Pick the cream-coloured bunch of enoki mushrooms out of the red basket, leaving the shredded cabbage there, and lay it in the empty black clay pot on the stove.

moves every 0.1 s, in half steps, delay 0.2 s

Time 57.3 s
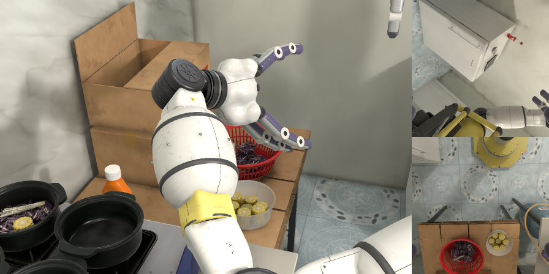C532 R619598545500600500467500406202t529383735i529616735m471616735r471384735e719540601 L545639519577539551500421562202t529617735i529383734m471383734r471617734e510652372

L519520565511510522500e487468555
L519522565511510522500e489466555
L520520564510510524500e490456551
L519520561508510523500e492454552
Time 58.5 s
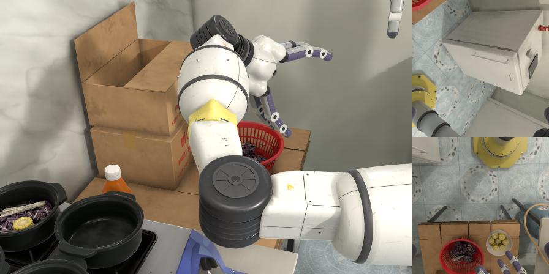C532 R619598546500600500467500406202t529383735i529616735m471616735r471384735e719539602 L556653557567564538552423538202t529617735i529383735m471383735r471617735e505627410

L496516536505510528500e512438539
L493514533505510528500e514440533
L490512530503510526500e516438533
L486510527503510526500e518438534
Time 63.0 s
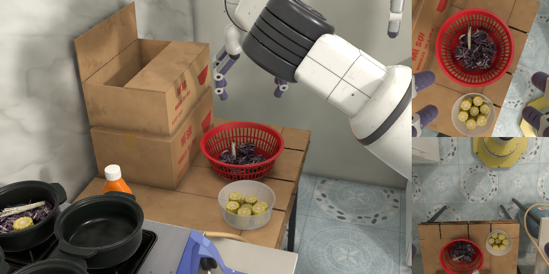C532 R619598545500600500467500406202t529383735i529616735m471616735r471384735e719540601 L525662584500597526600499500141t529588735i529421735m471421735r471579735e530572445

L496520515t500490500i500512500m500512500r500488500e503504513
L496522515t500490500i500512500m500512500r500488500
L494522515t500490500i500512500m500512500r500488500
L492526512t500489500i500512500m500512500r500488500
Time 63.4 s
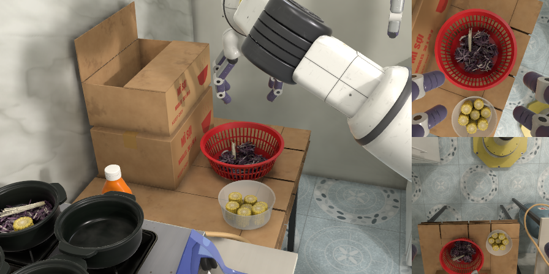C532 R619598545500600500467500406202t529383735i529616735m471616735r471384735e719540601 L524666587501597526600499500113t529575735i529436735m471436735r471564735e530574448

L494524513t500489500i500512500m500512500r500488500
L496522514t500488500i500512500m500512500r500488500
L494520515t500488500i500513500m500513500r500487500
L493524517t500488500i500513500m500513500r500487500
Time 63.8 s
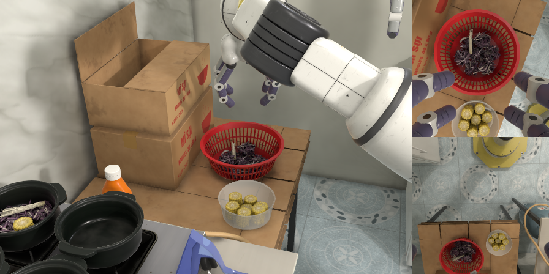C532 R619598546500600500467500406202t529383735i529616735m471616735r471384735e719540601 L523671590501597525600499500084t529560735i529451735m471451735r471549735e530577451

L493526517t500487500i500506500m500506500r500494500
L496526515t500487500i500506500m500506500r500494500
L494526515501500502500t500487500
L493524517t500495499i500510498m500510498r500490498
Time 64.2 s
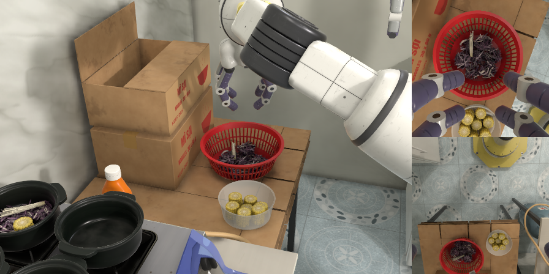C532 R619598546500600500467500406202t529383735i529616735m471616735r471384735e719540601 L522676593501597525600499500054t529543735i529464735m471464735r471536735e530580455

L493524517t500496500i500501500m500501500r500499500
L494524515t500498500e504510516
L494526515e504510516
L493524517
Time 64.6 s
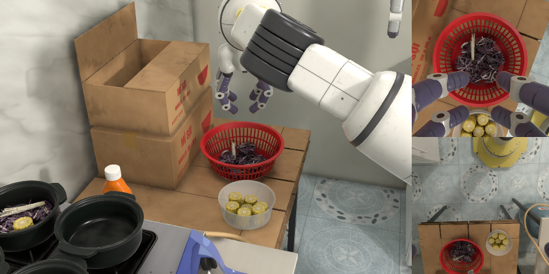C532 R619598546500600500467500406202t529383735i529616735m471616735r471384735e719540601 L521682597500597526600500500039t529534735i529469734m471470734r471530734e530583458

L493522517
L491520516
L494522515
L496524515
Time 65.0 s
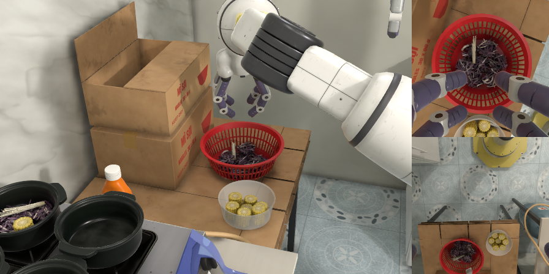C532 R619598546500600500467500406202t529383735i529616735m471616735r471384735e719540601 L519686600500597525600500500040t529533735i529468735m471468735r471532735e530586462

L496524515
L496524515
L494524513
L494522513
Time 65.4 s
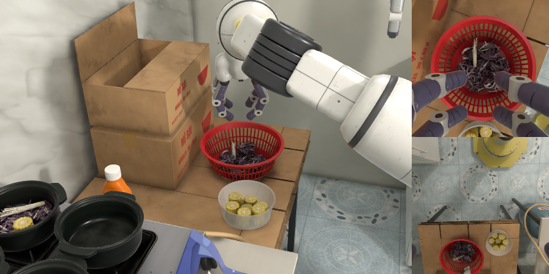C532 R619598546500600500467500406202t529383735i529616735m471616735r471384735e719540601 L518691603500597526600500500040t529533735i529468735m471468735r471532735e531590466

L496518514
L497518512
L495518511
L495518509
